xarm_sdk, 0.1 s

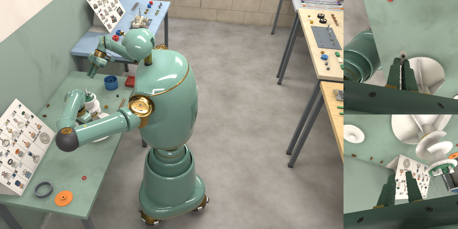R 496 -144 1009, 37 53 -76, -82 57 0, 20. L 402 206 928, 0 0 -100, 93 -36 -1, 5. Base. Camera -220 1119 1992, 13 -72 -69, -98 -19 0
right.set_servo_cartesian([495.7, -143.9, 1009.3, 179.9, 40.1, -124.7])
right.set_gripper_position(158)
left.set_servo_cartesian([401.6, 206.1, 928.3, -179.7, -0.1, 69.0])
left.set_gripper_position(40)
base.move(0.0, 0.0, 0.0)

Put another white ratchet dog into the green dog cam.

right.set_servo_cartesian([495.7, -144.0, 1009.3, 179.9, 40.2, -124.7])
left.set_servo_cartesian([408.3, 189.9, 943.8, -179.7, -0.1, 60.0])
left.set_gripper_position(35)
base.move(0.1, 0.0, 0.0)
